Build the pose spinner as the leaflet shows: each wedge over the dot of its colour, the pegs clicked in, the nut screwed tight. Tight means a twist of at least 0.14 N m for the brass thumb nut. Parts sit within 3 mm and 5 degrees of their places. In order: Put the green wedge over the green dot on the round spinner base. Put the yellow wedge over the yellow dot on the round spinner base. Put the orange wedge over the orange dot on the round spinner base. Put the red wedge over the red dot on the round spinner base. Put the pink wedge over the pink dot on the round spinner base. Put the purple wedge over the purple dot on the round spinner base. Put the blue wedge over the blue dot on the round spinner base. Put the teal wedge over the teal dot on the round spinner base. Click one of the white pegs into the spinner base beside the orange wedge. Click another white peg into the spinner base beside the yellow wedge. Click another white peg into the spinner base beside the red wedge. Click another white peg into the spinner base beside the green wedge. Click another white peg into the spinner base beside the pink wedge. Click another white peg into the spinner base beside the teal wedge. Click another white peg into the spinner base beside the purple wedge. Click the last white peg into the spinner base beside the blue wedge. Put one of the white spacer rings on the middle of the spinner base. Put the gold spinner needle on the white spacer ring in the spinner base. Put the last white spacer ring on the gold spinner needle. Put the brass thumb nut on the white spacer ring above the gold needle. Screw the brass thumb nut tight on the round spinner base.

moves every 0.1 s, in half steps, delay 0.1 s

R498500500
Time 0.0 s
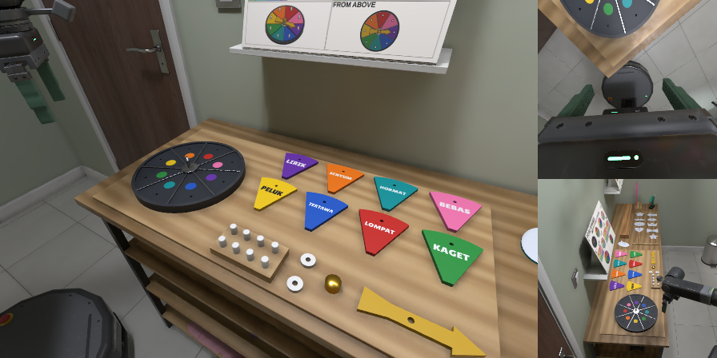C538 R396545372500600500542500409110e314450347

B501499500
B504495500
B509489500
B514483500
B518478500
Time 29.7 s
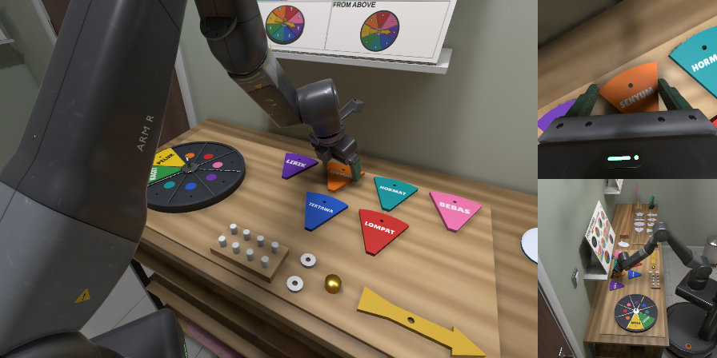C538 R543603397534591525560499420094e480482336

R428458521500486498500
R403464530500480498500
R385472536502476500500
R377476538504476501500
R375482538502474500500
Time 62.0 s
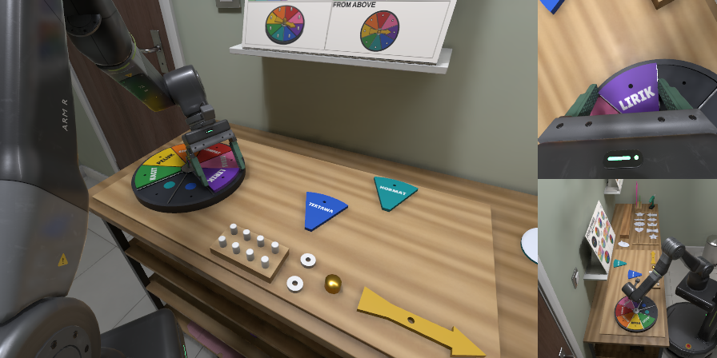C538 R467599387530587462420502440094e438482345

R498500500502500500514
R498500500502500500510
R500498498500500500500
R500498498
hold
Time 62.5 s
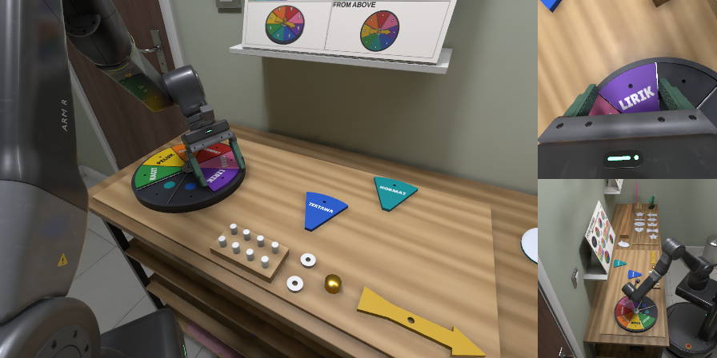C538 R467599387530588463420502440107e438482345

hold
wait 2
R500490498
R503480497500498500500
R513468495503490503500
R529462490505478505506
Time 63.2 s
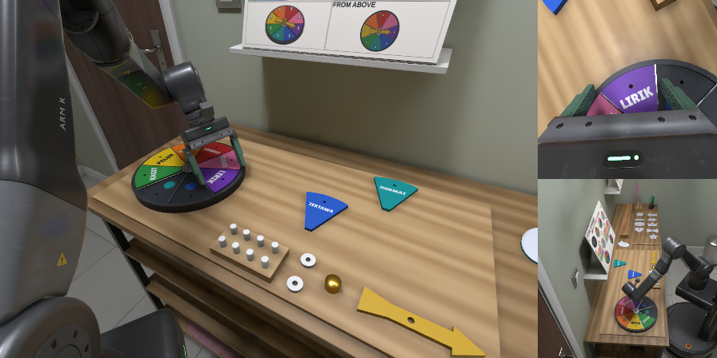C538 R467596387531588463421502439104e438481344

R557466482508458510500
R581478475511442515500
R597490468512430519500
R602498467511424523500
R602506467507422524500
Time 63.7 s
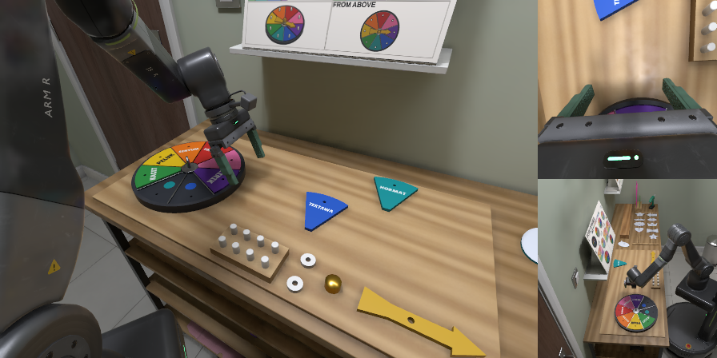C538 R486591382531594486458500409110e446469331

R598512466505422524500
R594518464501424523500
R592516463497426522500
R588520462493428521500
R584526461492430519500
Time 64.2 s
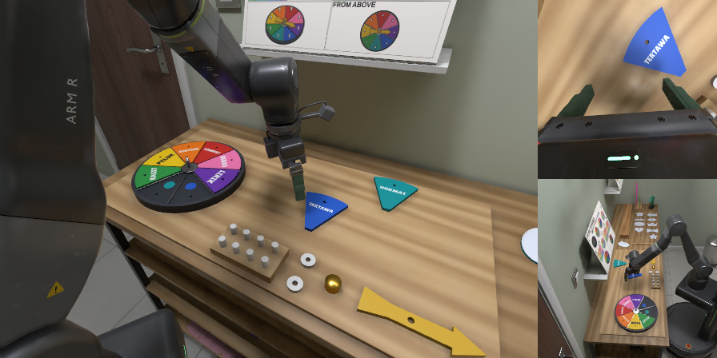C538 R512594373512599503526500403110e465467323

R569526466493442515500
R546518476493460511500
R523508487495478505500
hold
hold
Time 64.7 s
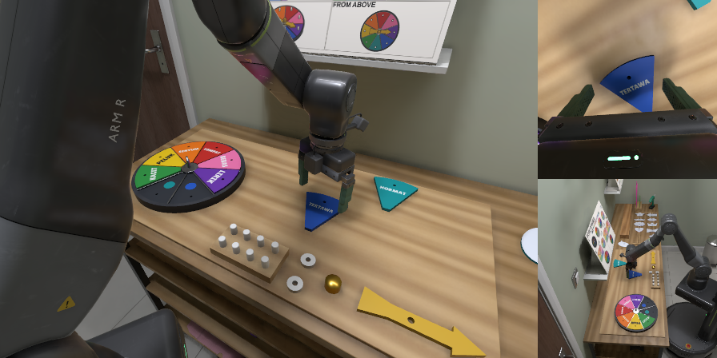C538 R525600367500600500560500420110e479472324

hold
hold
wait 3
R498508500
R496520501
R498528500
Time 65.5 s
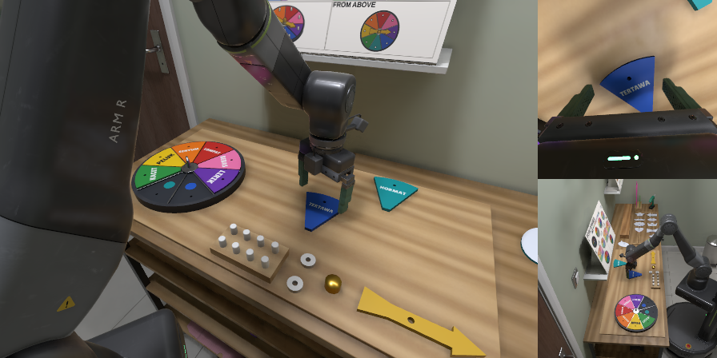C538 R525601367500600500560499420110e479473325

R498526498
R500516498
R498506500
hold
hold
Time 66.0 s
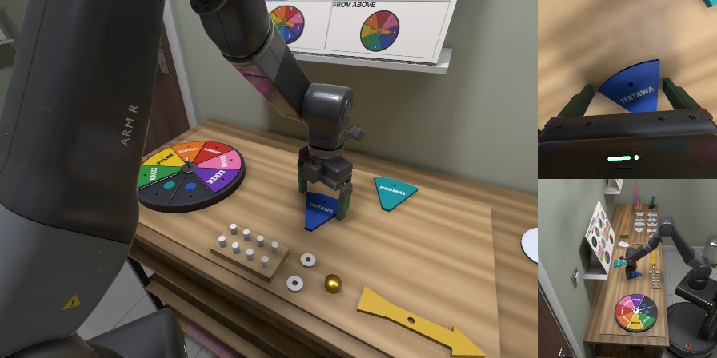C538 R525606368500600499560499420110e481475328

R500498498500500500476
hold
hold
hold
hold
hold
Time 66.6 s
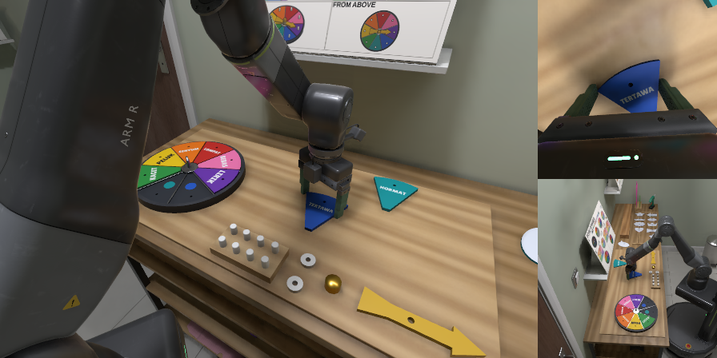C538 R525606368500600499560499420095e481476328

hold
hold
R498488498
R496478499502494500500
R485468501502478500500
R473464502500460500500
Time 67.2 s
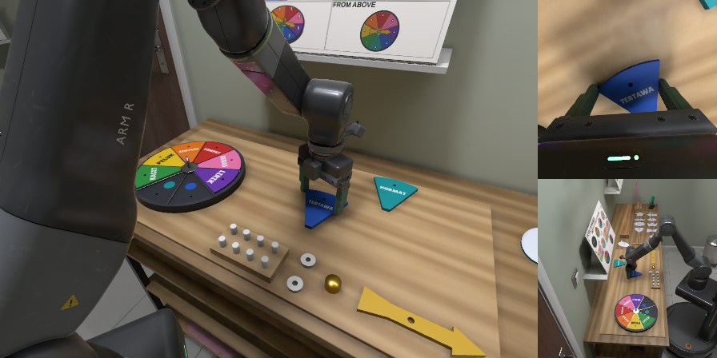C538 R524603368500600500563500422094e480474327

R456466503500438498500
R447476500502422498500
R440482501502414500500
R439482505502410502500
R438484505502410500500
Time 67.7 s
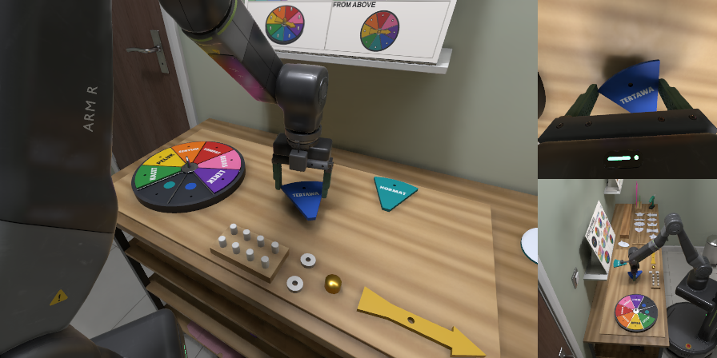C538 R512596369500600501597500476094e471468322

R438488503502410500500
R438490503502410500500
R440490503502410502500
R440490503502410502500
R438492505500410502500
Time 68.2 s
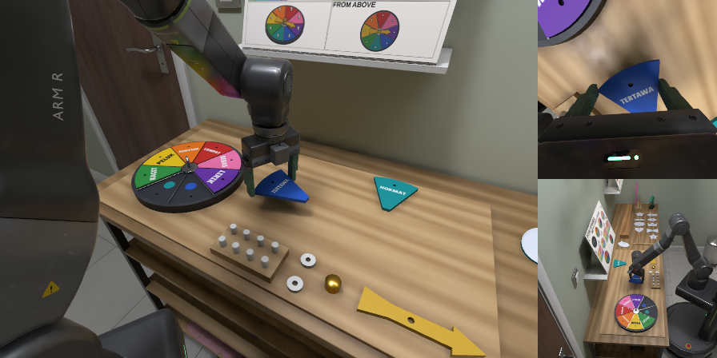C538 R495594370498600502583501556094e463464320

R438494505500410502500
R440496503502410502500
R442496501502410502500
R442496501500410502500
R440496503500410502500
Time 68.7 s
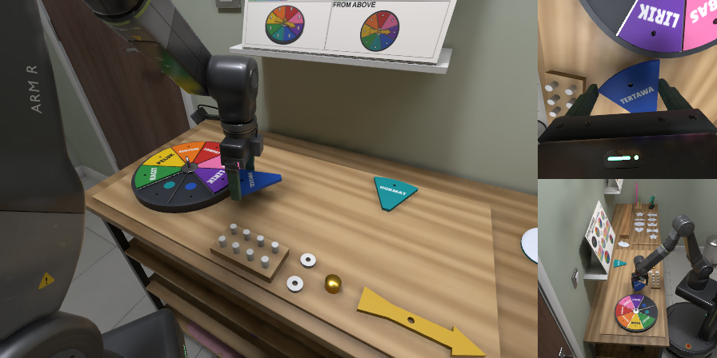C538 R479593371496600499514501599094e455463319

R440498503500410502500
R440500503500410502500
R442502501498410502500
R443504500498410502500
R443506500498410502500
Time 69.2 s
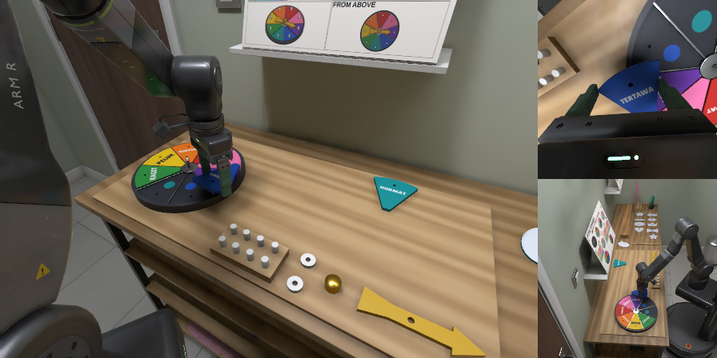C538 R464593373497600494436503577094e447462320

R447508500500414502500
R452508504500422502500
R463506502500440502500
R473504500500460502500
R488502499500480500500
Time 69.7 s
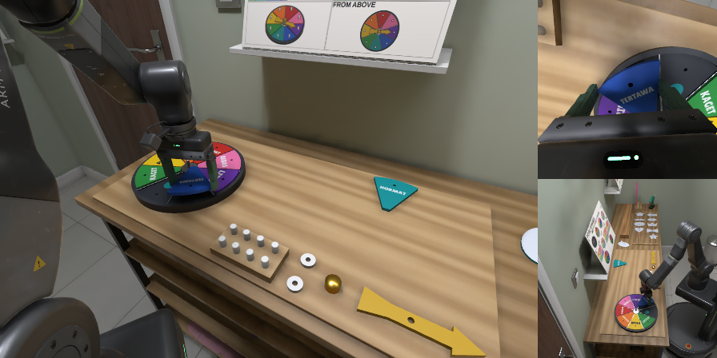C538 R451595373501600492402502519094e439463321

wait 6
R502500498
hold
hold
hold
R500504498
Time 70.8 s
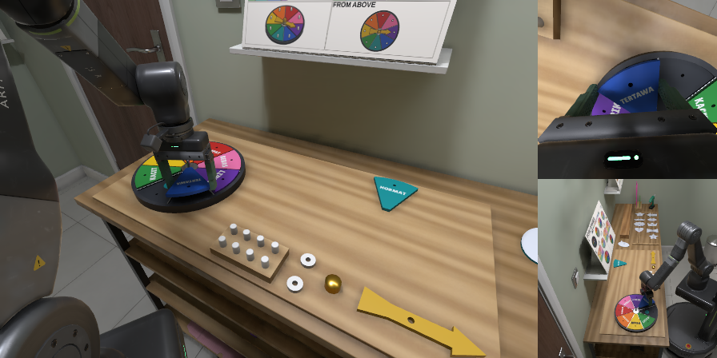C538 R450595373501600493401503514094e438464322

R498510498
R498516498
R498516500
R500512502
R499508504
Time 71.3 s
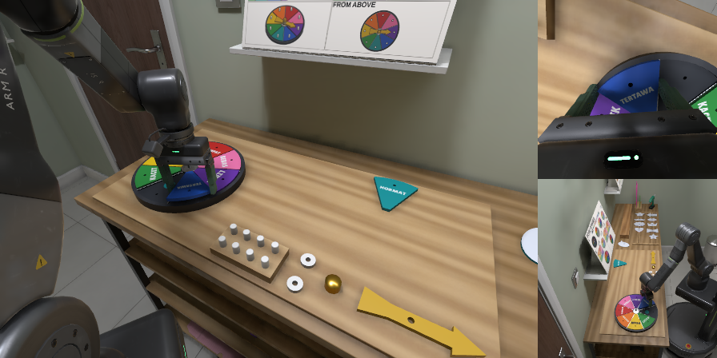C538 R450599373502600492401503514094e438465324

R499504504502500500500
R499502504
R500500502
R500500500502500500514
R500500500502500500510
hold
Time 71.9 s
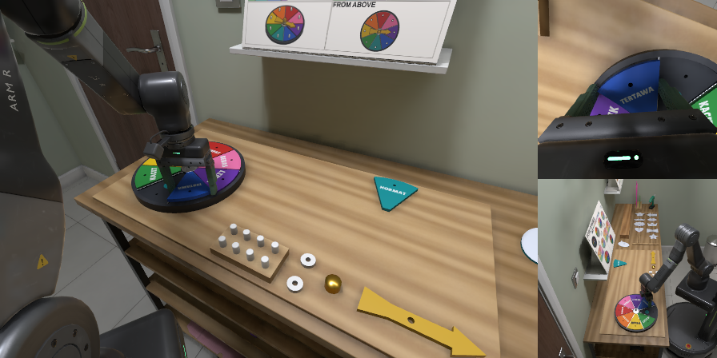C538 R450600375501600494401502514094e437466325

hold
hold
hold
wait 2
R500488498
R504476499500504500500
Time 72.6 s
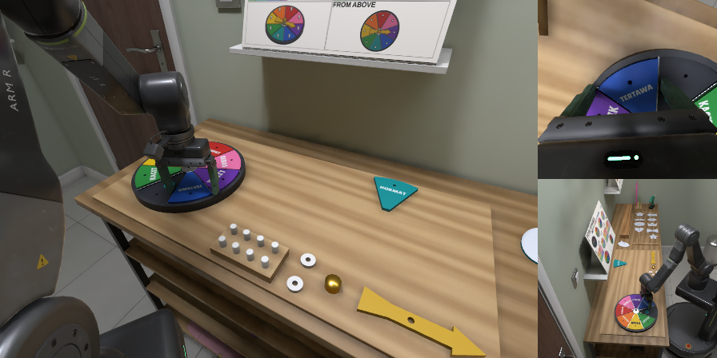C538 R450600375501600494401502514104e437466325

R516464500498516502500
R534460502498532502506
R557468500495556503500
R578478499495576503500
R590486502495586505500
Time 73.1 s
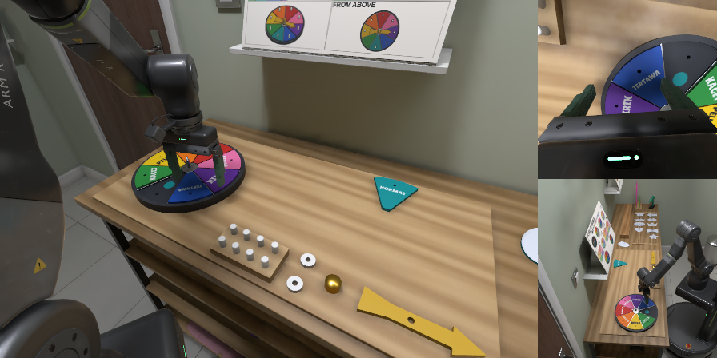C538 R456592375498600492407501537108e442463321

R591488504495590505500
R591494504495592505500
R594498502497590505500
R596498501499590506500
R598498503501590506500
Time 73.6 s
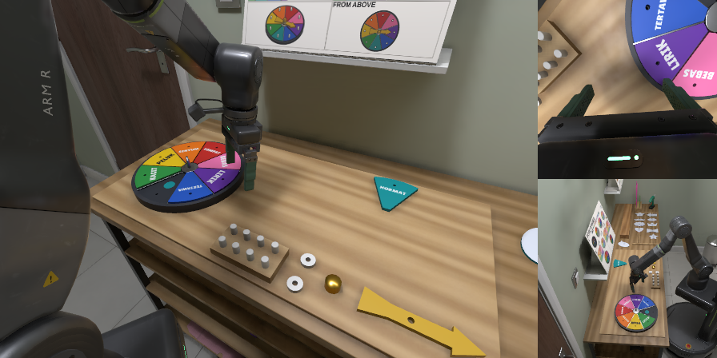C538 R481590376487599494464501593110e457465323

R595498507501590506500
R595500507503592507500
R595502505503592505500
R598504503505590505500
R597506505505590503500
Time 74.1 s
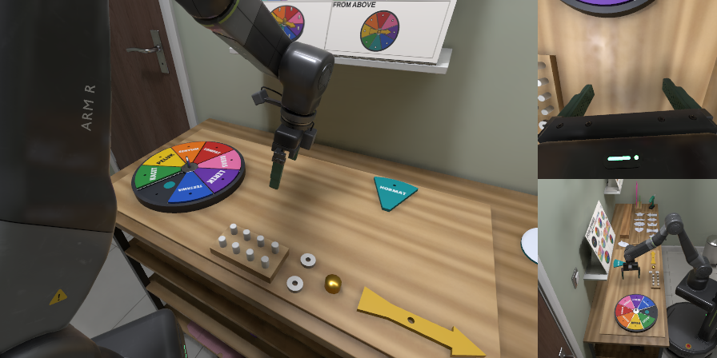C538 R506590378481598510547500589110e472468322

R597508505505590503500
R599508508508592502500
R599508506508592502500
R600510504508590500500
R600512500507590497500
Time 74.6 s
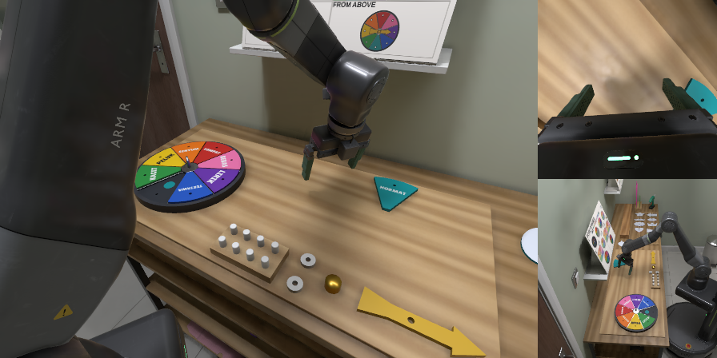C538 R533592380494596527597500524110e484472321

R600514500507592497500
R600514500507592495500
R597514499506588493500
R586514499506580493500
R566512498505562495500
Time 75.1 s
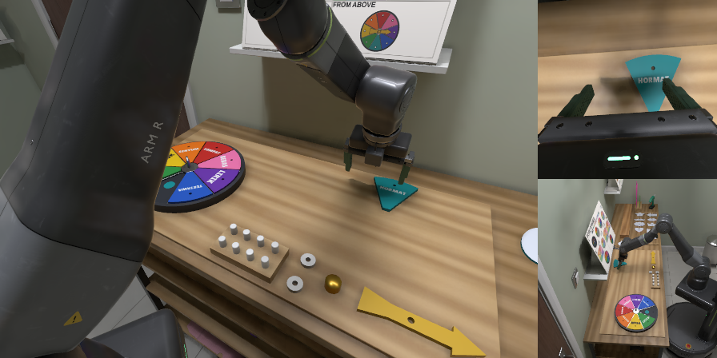C538 R560596381520594527583498444110e492479324

R544508497503540497500
R521502498501520496500
R507500497
hold
R498498498
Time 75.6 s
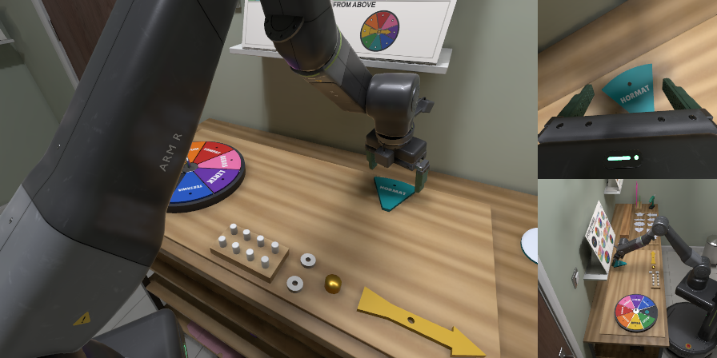C538 R571599381530593520560498420110e496484327

hold
hold
hold
R496496499
hold
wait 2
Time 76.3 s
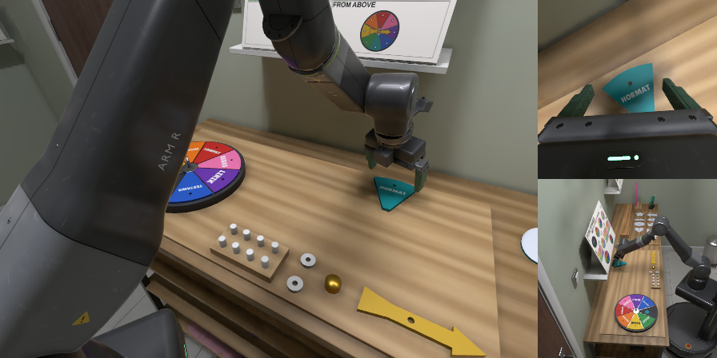C538 R570598381530593520560498420110e495484327

R500510498
R502520498
R502526500
R500524502
R498516500
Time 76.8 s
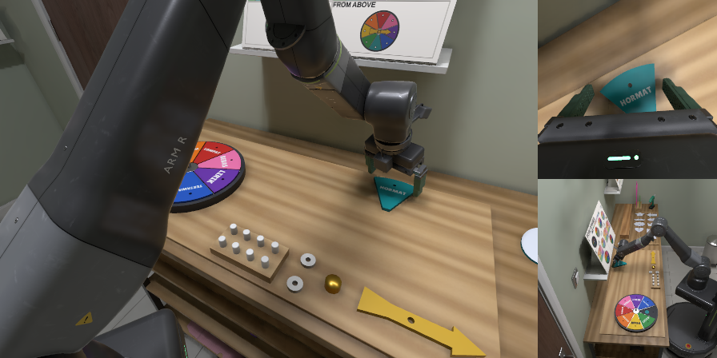C538 R571603381530593520560498420110e497486329

hold
R498500498
R498498498500500500476
hold
hold
hold
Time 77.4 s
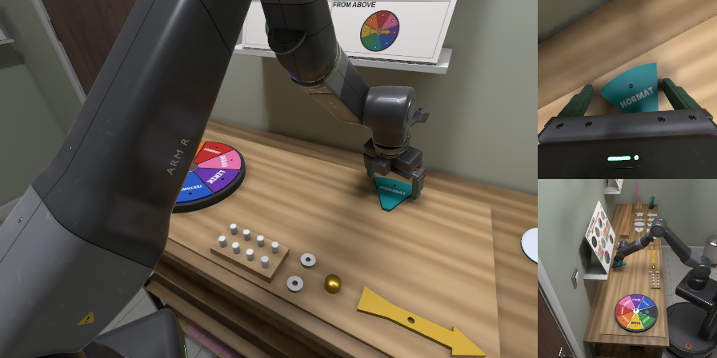C538 R571604381530593520560498420109e497487329

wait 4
R500498498500500500514
R500498498500500500510
hold
hold
hold
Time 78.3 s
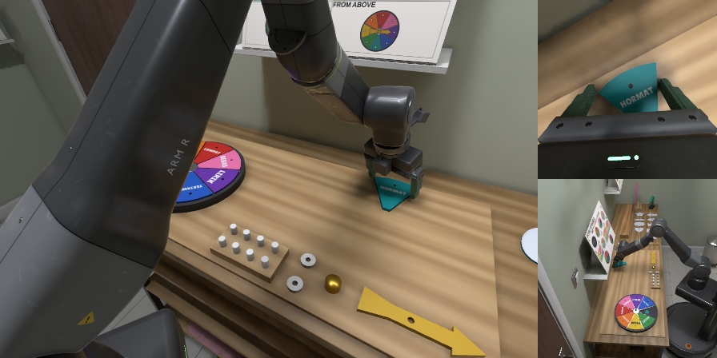C538 R571604381530593520560498420105e497487329

hold
R498500500
R498502500
R498502498500500500481
R498500498
hold
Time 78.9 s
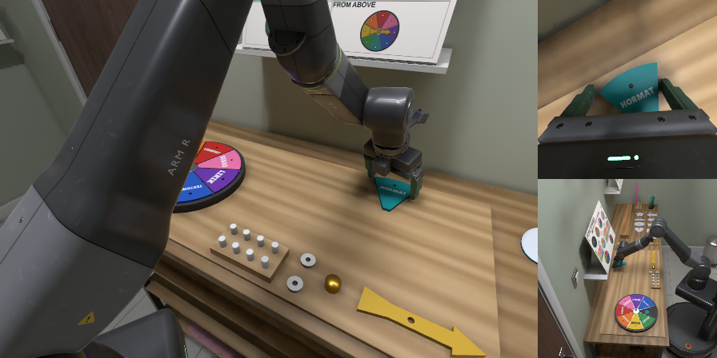C538 R571605381530593520560498420104e497487330

hold
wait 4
R498488498
R496478499500498500500
R480466500500486500500
R457460499502474500500
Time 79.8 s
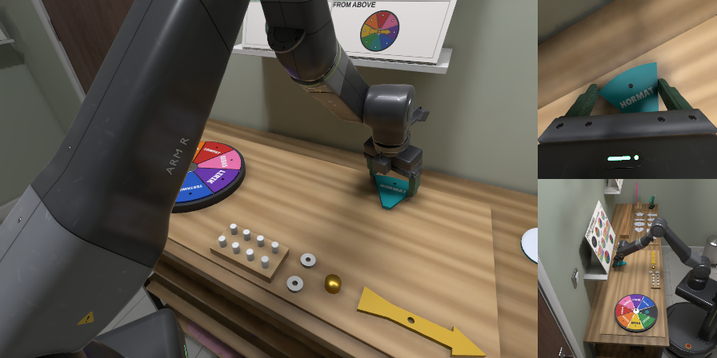C538 R570603381530593520560498420094e497486329

R422460499502454500500
R395466501502436500500
R374472503502424500500
R366478503502420500500
R365484501502418500500
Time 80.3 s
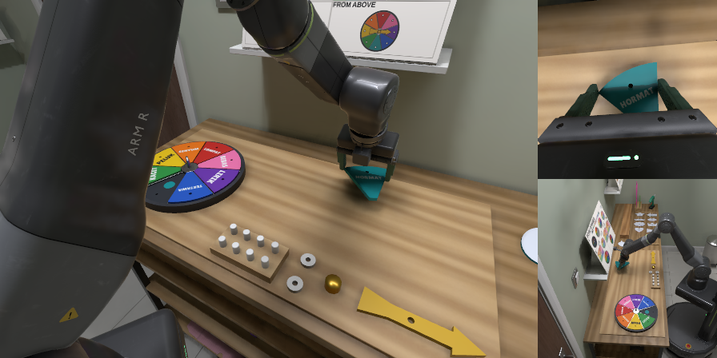C538 R549594382518593533590498456094e486474322

R366486497502416502500
R364486494502416502500
R360488493502416502500
R358490493501416504500
R361492491501416504500
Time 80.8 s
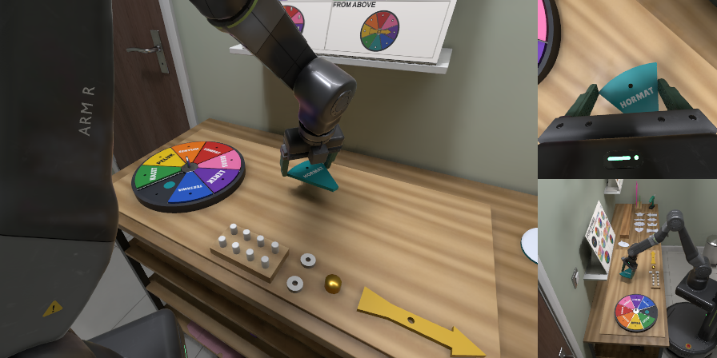C538 R513591381490592537596498529094e474466317

R365496488501416504500
R368498487502416502500
R370502487500416502500
R370502487499416504500
R370502487499416504500
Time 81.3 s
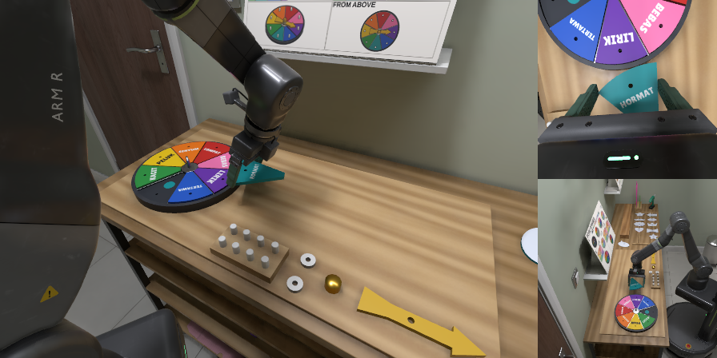C538 R477590379466592520549499587094e463464318

R370502487499418504500
R370504487499418504500
R376508487499418504500
R386510487498424502500
R402510488498434502500
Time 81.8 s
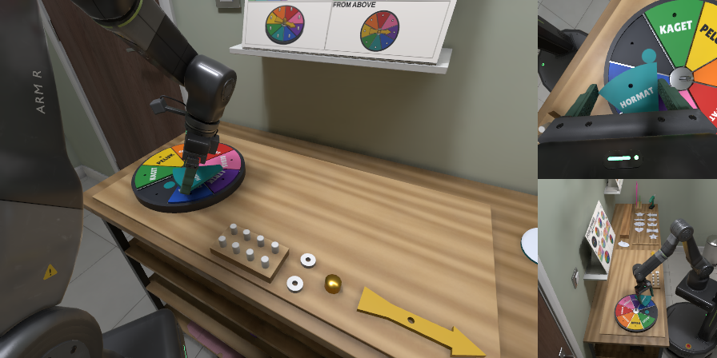C538 R443591376459591489475500597094e448466326

R428510490500454502500
R459510493500472502500
R482504496500488502500
R494502499
hold
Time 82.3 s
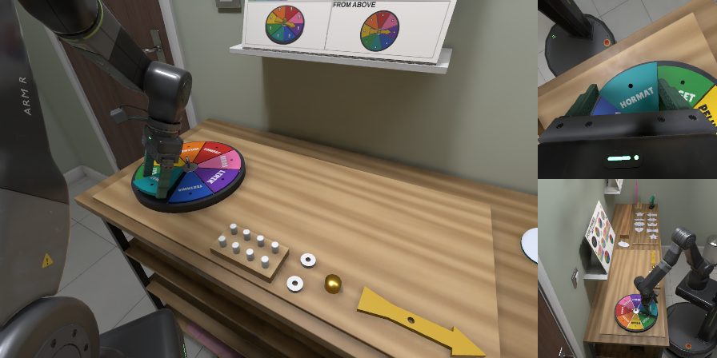C538 R427594374466590473440501580094e437469330

hold
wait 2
R502498498
hold
R502500498
hold
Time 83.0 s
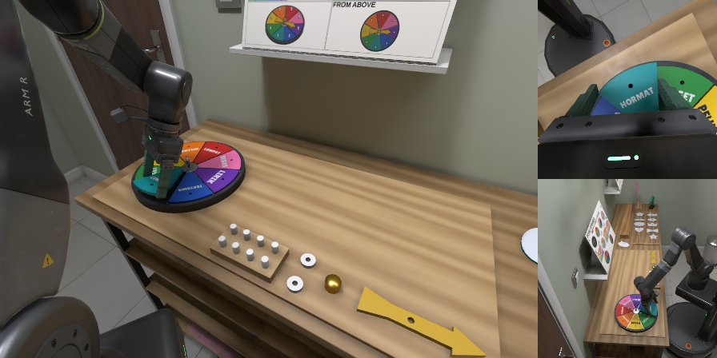C538 R427594374466590473440501580094e437469331

hold
R500498498
R500500498
R498506498
R498512498
R500516498
R502514500502500500500
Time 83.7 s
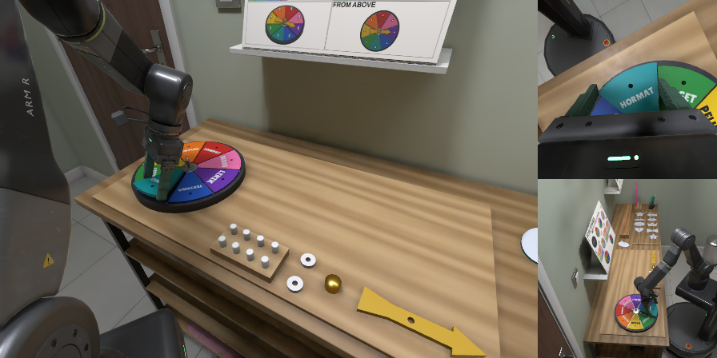C538 R427596374466590473440501580094e437470332

R502510502
R502506502502500498500
R503504505
R503502503
hold
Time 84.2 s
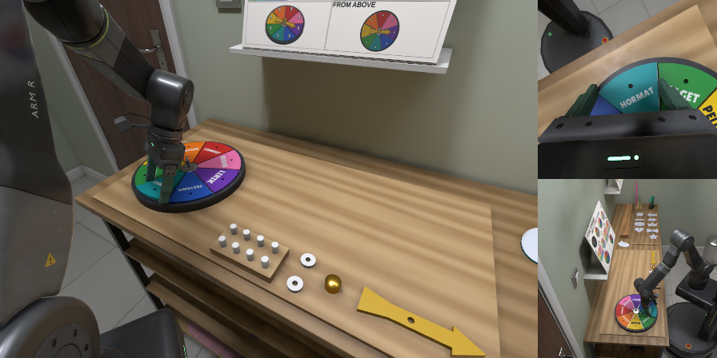C538 R427598375466591475440500580094e437471333

R502498500500500500514
R502498500500500500510
hold
hold
hold
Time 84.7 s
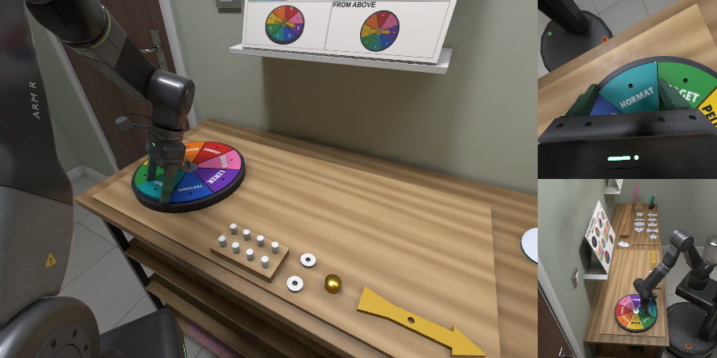C538 R427599375466590474440500580094e437472334

hold
R500500498
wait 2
R500490498
R503478495500502498500
R515466487503510497500
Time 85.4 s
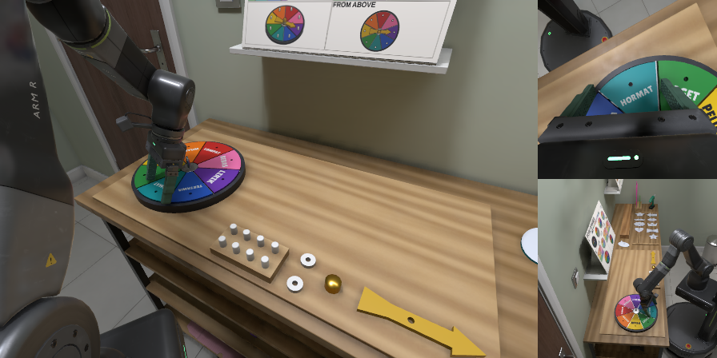C538 R428598375466591474440500580104e437471333

R531460478506522493460
R560464462507540487460
R582476446508556481460
R598486436507566477500
R605496431506570473500
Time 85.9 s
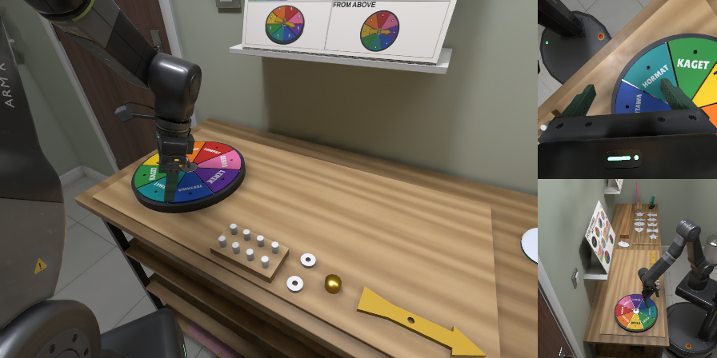C538 R439590368469594488465500594104e443461318

R608504430502572472460
R606512429498572471460
R603518433496568472460
R592520438493560476460
R570518452494546482500
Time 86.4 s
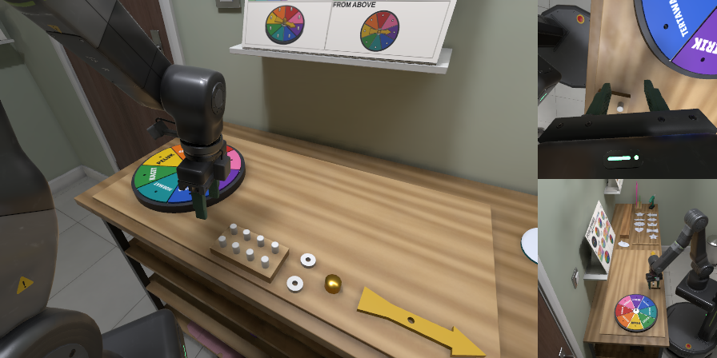C538 R467591350491600503528500596041e449455303

R544514469494530488500
R522506484
R508502493498504498500
hold
hold
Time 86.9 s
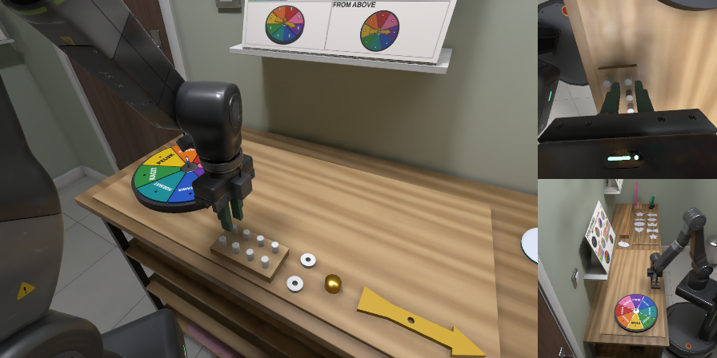C538 R478594343500600501551500586023e452456304

hold
hold
R500506502
R500514502
R500524502
R500528500
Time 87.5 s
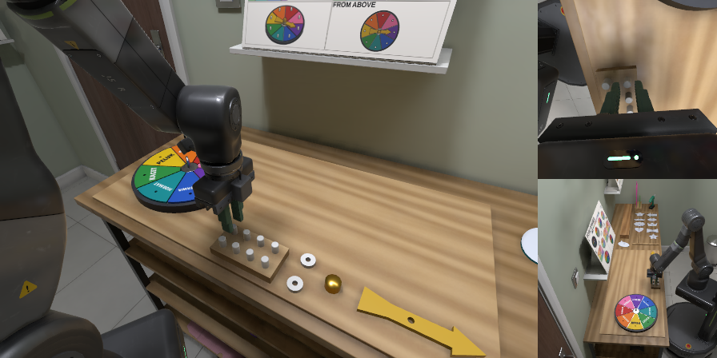C538 R477596343500600500551500586023e452456306

R500522500
R500512498
R500504498
hold
hold
R498500498500500500477
